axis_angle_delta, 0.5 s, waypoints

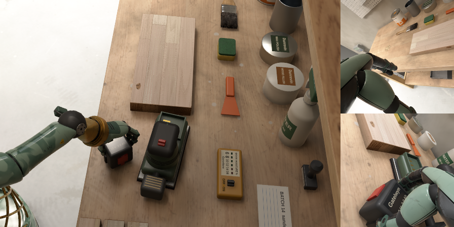R 364 -408 51, 1 0 -100, 98 -18 1, 54, tips 13 7 105, 17 73 105, 3 73 105. L 377 -61 299, 0 0 -100, -100 0 0, 81, tips 13 10 103, 18 -89 104, 3 -89 105. Camera 37 -889 991, 42 41 -81, 75 -66 6

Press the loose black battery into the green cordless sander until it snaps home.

right position: 0.0 0.0 -0.2; rotation: -0.31 0.73 -0.61 0.1; gripper: 4.1; thumb: 0.1 0.0 0.0; index: 0.0 -0.1 0.0; middle: 0.0 -0.1 0.0
left position: -0.1 0.0 0.0; rotation: -0.59 -0.72 -0.37 0.1
